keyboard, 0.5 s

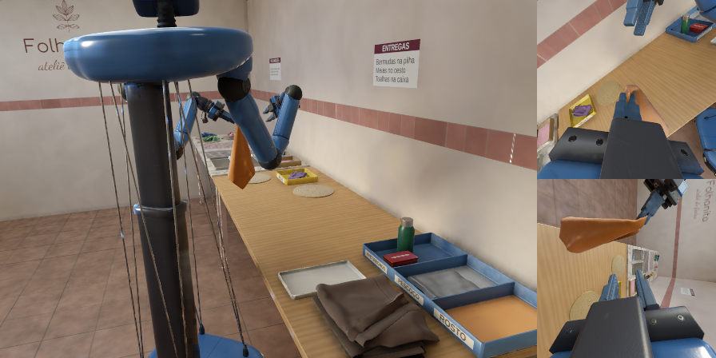R -12 216 1855, -53 50 69, -30 -87 39, 32. L -186 239 1935, 87 50 -4, -32 50 -81, 3. Base. Camera 720, -1 28 96, 100 4 0

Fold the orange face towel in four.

L> x3
